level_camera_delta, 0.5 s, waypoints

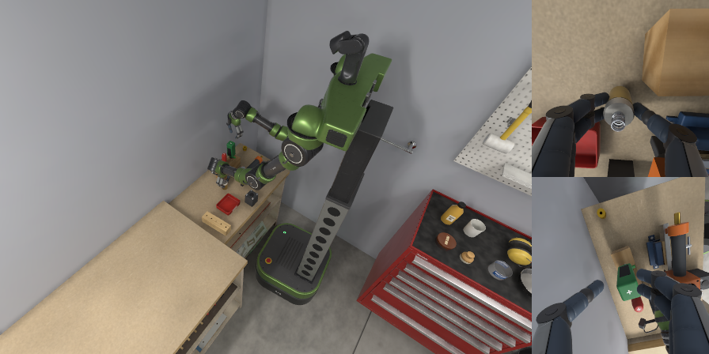R -100 1205 1378, 0 100 0, 71 0 -70, 45, tips 0 -32 145, 12 30 147, -12 30 146. L -147 1428 1158, 0 100 0, 57 0 82, 30, tips 0 24 145, 12 -23 146, -12 -23 146. Base. Camera 2218, 6 76 65, 100 -8 0

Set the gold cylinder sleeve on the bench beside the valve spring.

R500500500500500500501t500500500i500499499m500499500 L500505501500500500505t500503500i500497500m500497500 B500500500
